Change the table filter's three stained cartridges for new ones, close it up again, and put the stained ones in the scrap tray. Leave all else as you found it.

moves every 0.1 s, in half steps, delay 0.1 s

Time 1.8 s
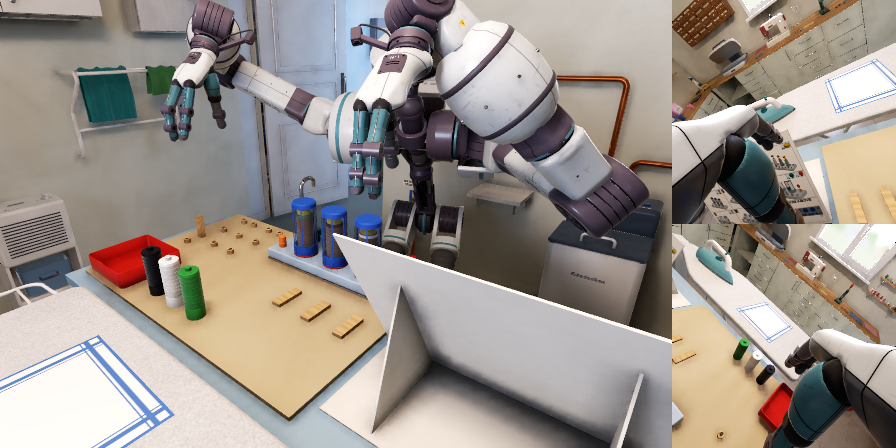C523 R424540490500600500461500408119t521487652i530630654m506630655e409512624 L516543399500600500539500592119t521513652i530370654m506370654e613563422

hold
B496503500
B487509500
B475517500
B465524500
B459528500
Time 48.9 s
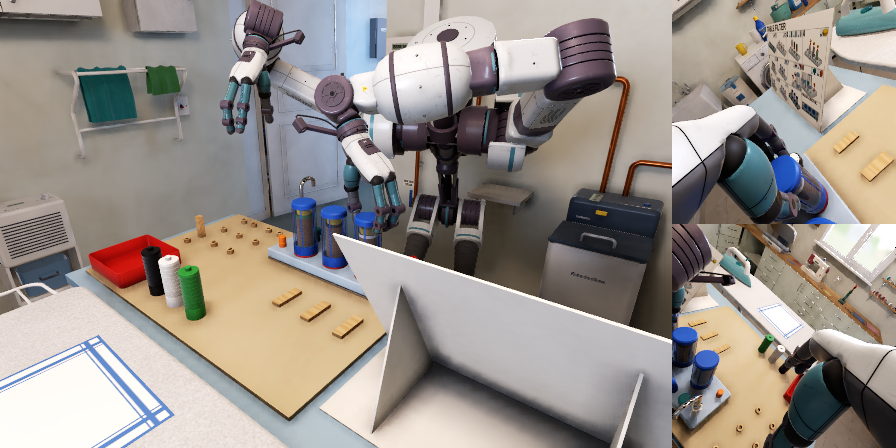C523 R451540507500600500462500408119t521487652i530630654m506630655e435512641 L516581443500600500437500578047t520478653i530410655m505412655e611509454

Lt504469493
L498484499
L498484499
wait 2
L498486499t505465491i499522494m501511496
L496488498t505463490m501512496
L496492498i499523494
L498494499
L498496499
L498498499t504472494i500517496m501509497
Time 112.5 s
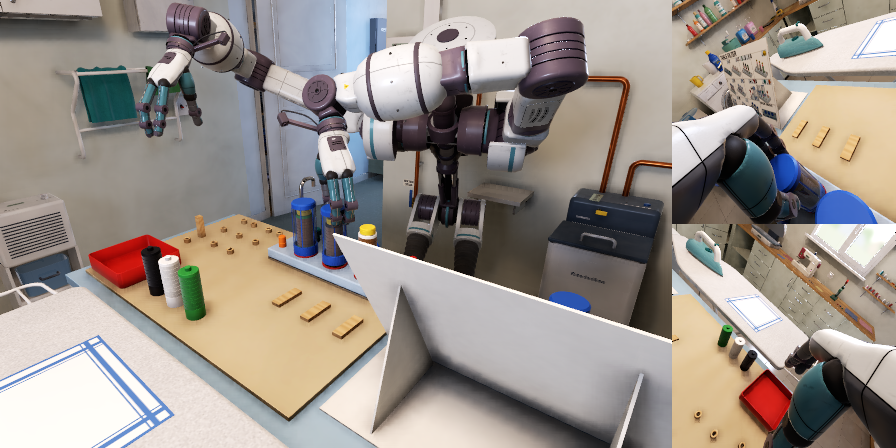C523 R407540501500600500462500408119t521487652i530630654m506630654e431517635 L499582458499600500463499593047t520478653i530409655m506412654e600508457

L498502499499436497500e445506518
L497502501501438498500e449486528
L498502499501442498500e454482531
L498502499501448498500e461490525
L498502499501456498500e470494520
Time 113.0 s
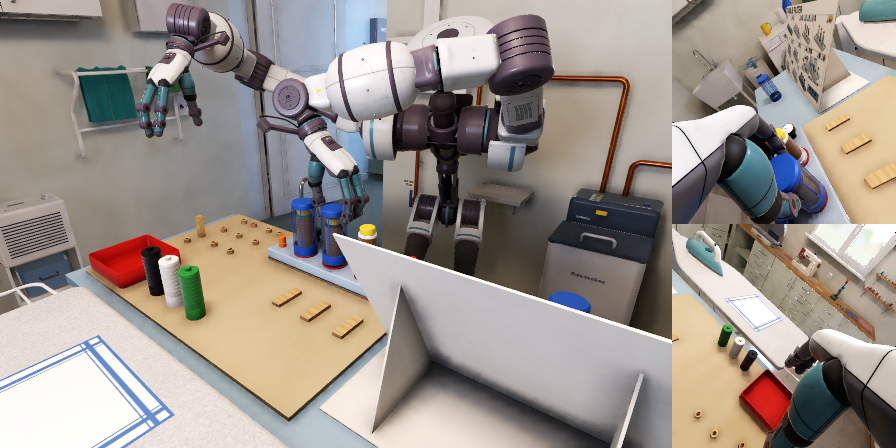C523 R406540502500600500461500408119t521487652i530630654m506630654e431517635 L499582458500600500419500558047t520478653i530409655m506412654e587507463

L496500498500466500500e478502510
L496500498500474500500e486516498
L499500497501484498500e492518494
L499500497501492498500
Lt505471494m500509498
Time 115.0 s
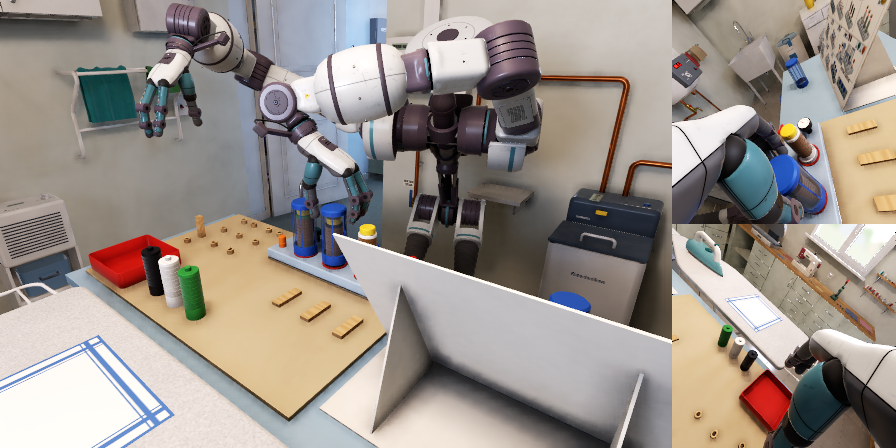C523 R406540501500600500462500408119t521487652i530630654m506630654e431517635 L498582457501600500407501536065t521485653i530400655m506399655e582509465

L500500500500520500500t500499500e508472512
L499500502500536500500e515462515
L499498502499550502500e526470505
L500500500501564503500e541480491
L501500498500576500500e556496476
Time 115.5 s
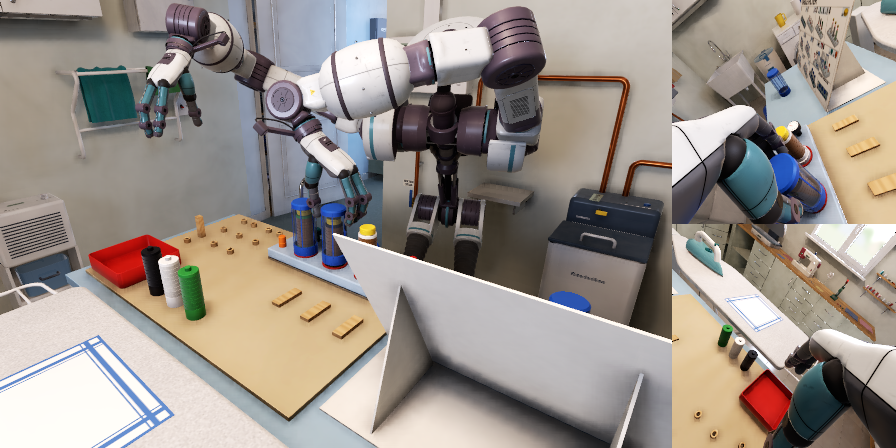C523 R406540502500600500462500408119t521487652i530630654m506630654e431517634 L498582458500600500419500558064t521484653i530400655m506400655e585503466

L503500499500582500500e565502469
L503502499499584502500
L500498500501584503500e583524457
L499500502501586503500e587560443
L501500498501586503500e589558449
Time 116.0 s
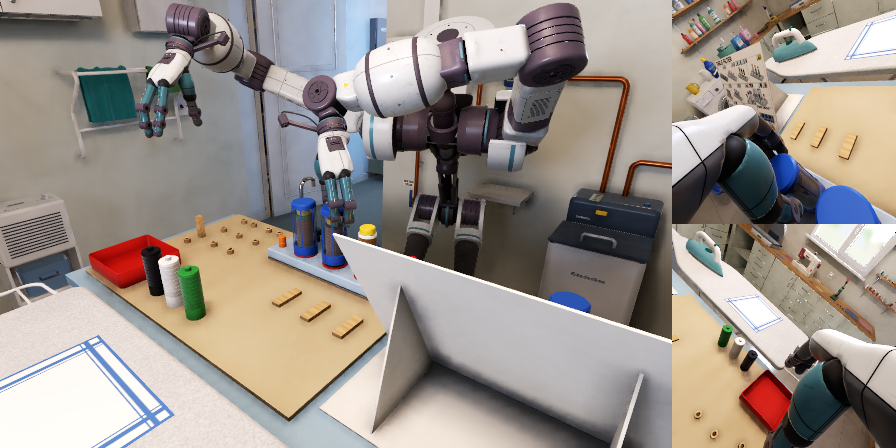C523 R406540501500600500462500408119t521487652i530630654m506630654e431517635 L498582458501600500482500598064t521484653i530400655m506400655e602504458

L502500496501584503500e591542460
L501498498501584503500e589538468
L502502501501584503500e588546472
L503502499503584503500e583552474
L501500498504586502500e571556476
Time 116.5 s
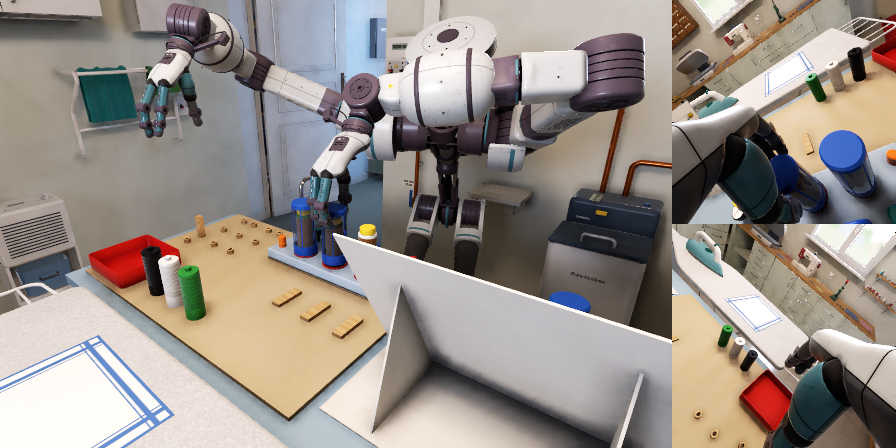C523 R406540502500600500462500408119t521487652i530630654m506630654e431517635 L498582458501600499559500581064t521484653i530400655m506400655e625516448

L502498496503584503500e556556480
L502502496503578503500e540560482
L501500498504570502500e524558484
L499500497504554502500e512546488
L499500497504536502500
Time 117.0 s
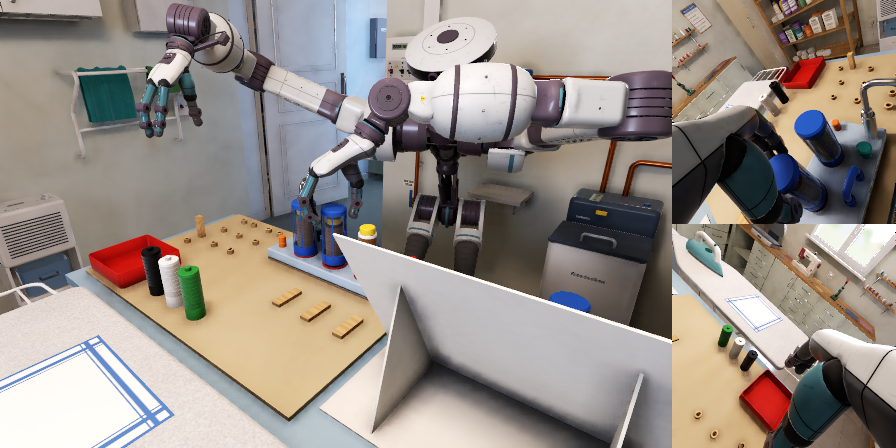C523 R406540501500600500462500408119t521487652i530630654m506630654e431517634 L499582458501600499598500519064t521484653i530400655m506400655e637530443

L500500500504518502500
hold
hold
Lt500498500i500502500m500503500
Lt500495500i500505500m500506500
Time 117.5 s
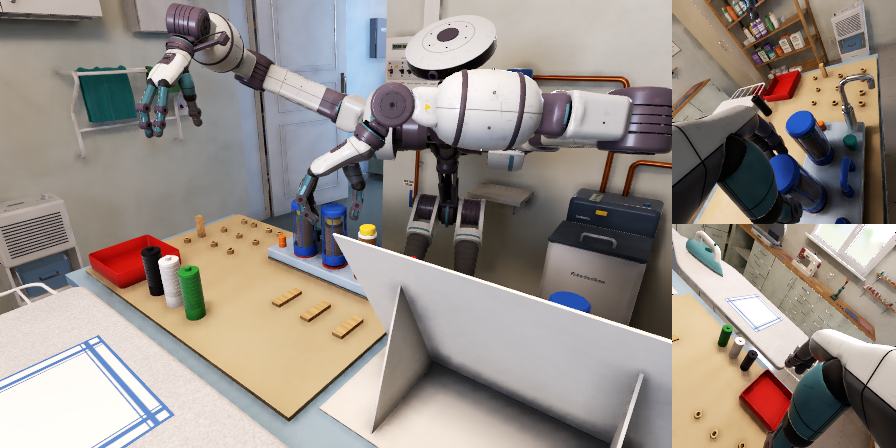C523 R406540501500600500462500408119t521487652i530630654m506630654e431516635 L498582458500600500600500502064t521484653i530400655m506400655e638535442

Li500505500
Lt500496500i500505500m500506500
Lt500496500i500506500m500506500
Lt500496500i500506500m500506500
L500500500500498500500t500500499i500501500m500501500
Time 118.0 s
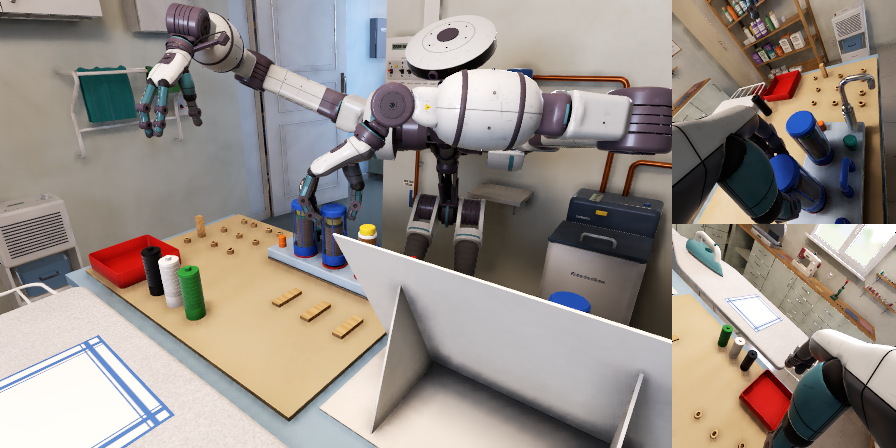C523 R406540501500600500462500408119t521487652i530630654m506630654e431516635 L498582458500600500600500502051t521479653i530407655m506408655e638535442

L501500498498492499500t501489498i500507498m500503498
L501500498498484499500t502478496i500514497m500507497
L501500498500474500500t502471494i500518496m500509497
L501498498500464500500i499518496e499468508
L500500500500454500500t502472494i499519496m500510498e493456512
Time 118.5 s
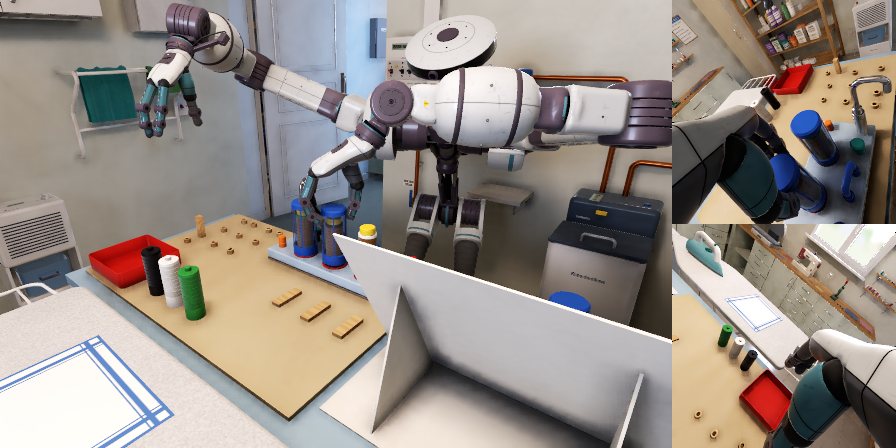C523 R406540501500600500462500408119t521487652i530630654m506630654e431516635 L499582457500600500599500517047t521477653i531408654m506410654e638532443

L498500499500448500500e486454513
L498498499498442499500
L498498499498438499500
L498500499498438499500
L500500500498438499500e451458518
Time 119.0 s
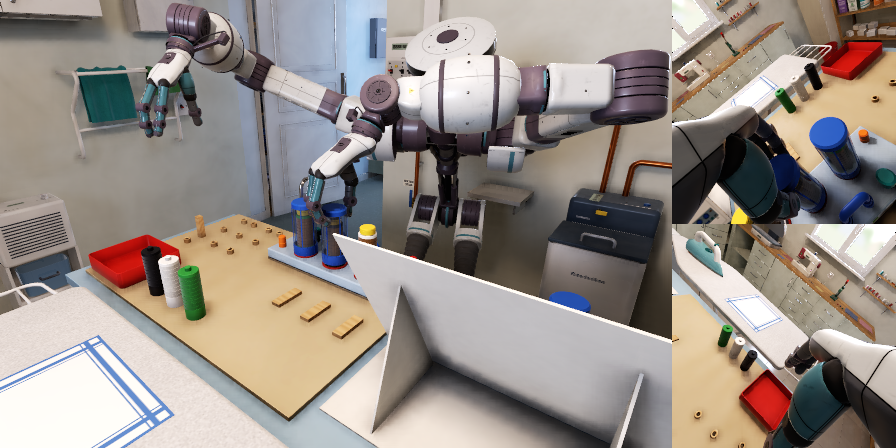C523 R406540501500600500462500408119t521487652i530630654m506630654e431517634 L498582458500600501576500565047t521477653i530409654m506411654e633521446

L500500500500436500500e444456520
L500500500498436499500e439462520
L500500500498436499500e434468522
L499500502499436497500e432474523
L499500502499438497500e432480523
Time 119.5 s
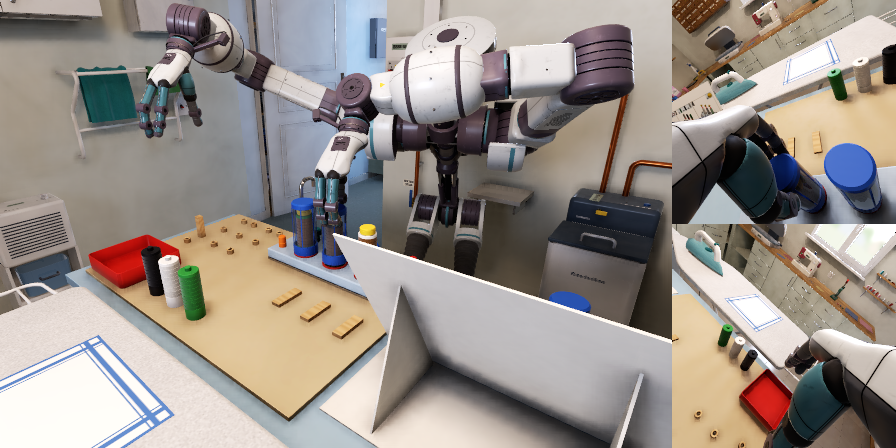C523 R406540501500600500461500408119t521487652i530630654m506630654e431517634 L498582458499600500526500597047t521477653i531409654m505411654e618512451

L500500500499438497500e434484522
L500500500501436498500e434490522
L500500500501436498500e437494521
L500500500499438497500t504471494e439500520
L500500500499438497500e442504519
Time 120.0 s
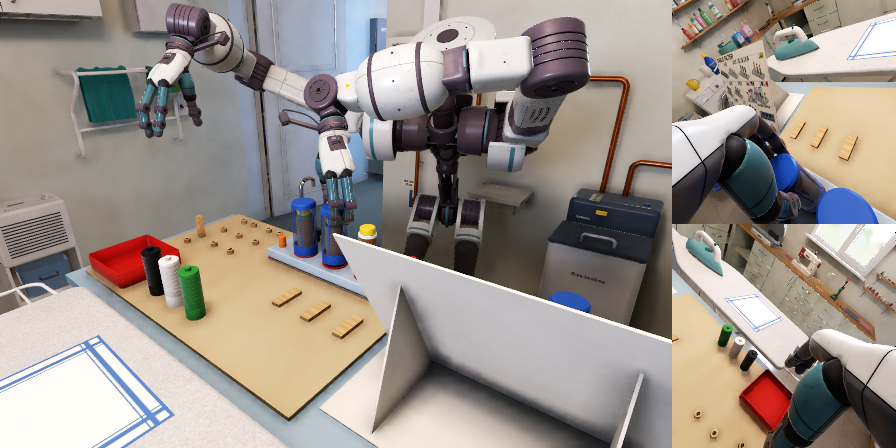C523 R406540501500600500462500408119t521487652i530630654m506630654e431517634 L498582458499600500466500594047t520477653i531409654m505411654e601508457

L500502500501438498500e447508517
L498502499501438498500e450492527
L501502498501440498500e454480531
L501502498501446498500e464488524
L501502498501454498500e470492520
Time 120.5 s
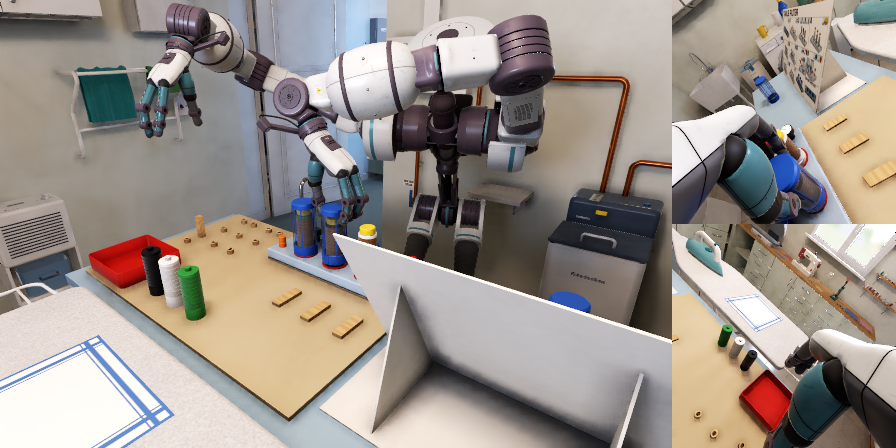C523 R406540501500600500462500408119t521487652i530630654m506630654e431517634 L498581458500600500420500560047t521477653i531409654m505411654e588507463

L501502498500464500500e477496514
L500502500500474500500e486502507
L500502500500480500500
hold
hold
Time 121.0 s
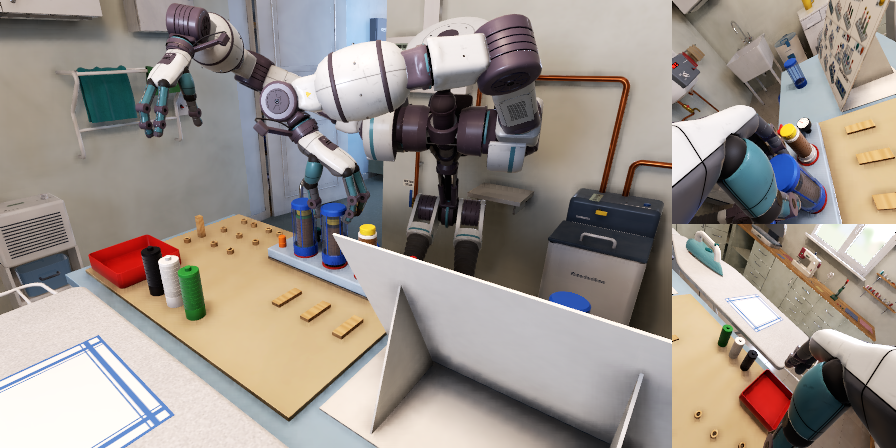C523 R406540501500600500462500408119t521487652i530630654m506630654e431517634 L498582458500600499407500536047t521477653i531409654m505411654e582507466

Lt505472494m501508498
Lt502487498i499509499m501504499
Lt499500500i500500501m499500500
Lt500501500i500499500m500499500
hold
Lt500500499i500499499m500499500
Lt500501500i500499500m500498500
Lt500504500i500495500m500494500
Lt501507500i500492500m500490500
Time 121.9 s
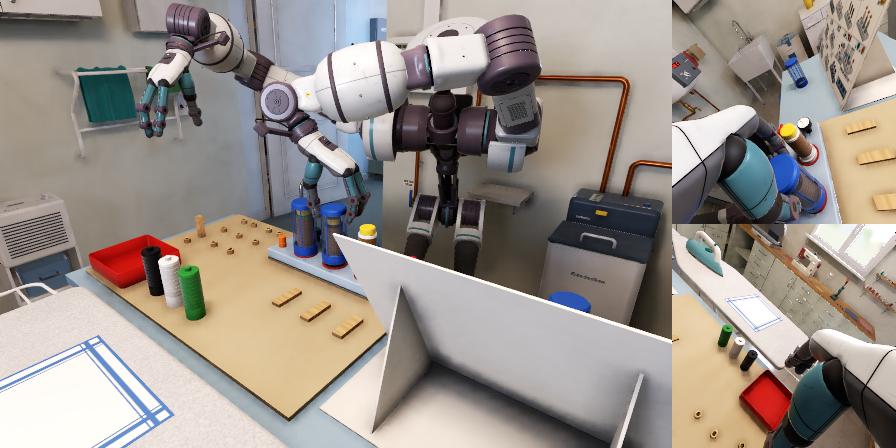C523 R406540501500600500462500408119t521487652i530630654m506630654e431517634 L498582458500600499407500536053t520481653i531406655m505408655e582507466

Lt501504500i499494500m500493500
Lt501501500i499498500
hold
Lm501500500
L500500500500508500500
L500500500500522500500t500499500
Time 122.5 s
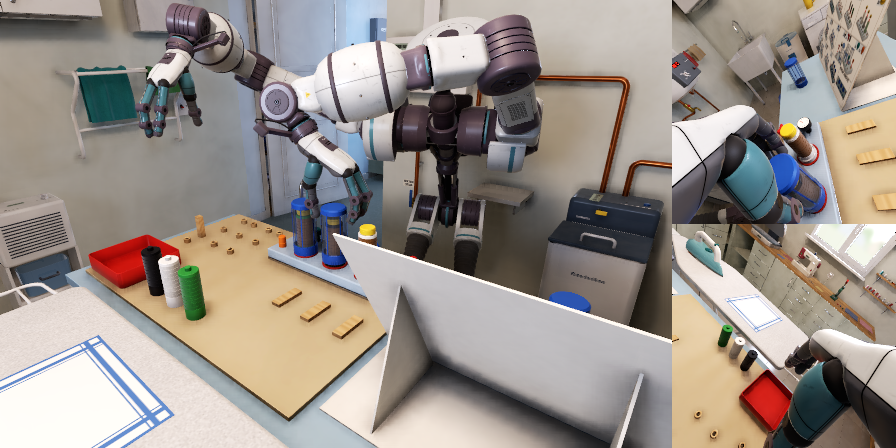C523 R406540501500600500462500408119t521487652i530630654m506630654e431517634 L498582458500600499407500536064t521485653i530400655m505400655e582507466

L501498498500538500500
L501498498500552500500e528484495
L501498498500566500500e541480491
L500500500500578500500e555482484
L500500500499584502500e568486479
